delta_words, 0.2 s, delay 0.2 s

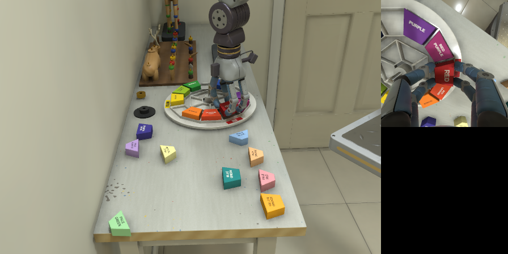R 82 505 899, 0 100 0, 52 0 -86, 33, tips 18 -25 146, 18 25 146, -18 24 146, -18 -25 146. Base. Camera 550, -2 54 84, 100 5 0

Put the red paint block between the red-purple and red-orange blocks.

R right 2 down 2 near 1 close 15t500508498i500488497m500490497r500511497
